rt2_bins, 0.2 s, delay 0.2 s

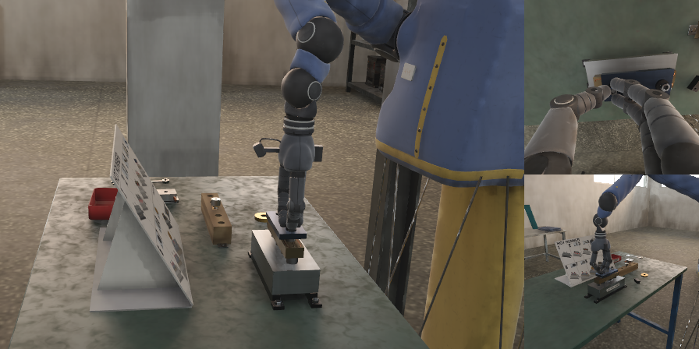R 637 279 156, 0 0 -100, -34 -94 0, 0, tips 0 -13 176, 15 7 177, -15 11 178. Base. Camera 1184 1355 604, -39 -88 -29, -92 39 5

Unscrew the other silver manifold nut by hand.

0 128 128 128 128 128 206 255 128 128 128 128 128 128 128 128 128 128 128 128
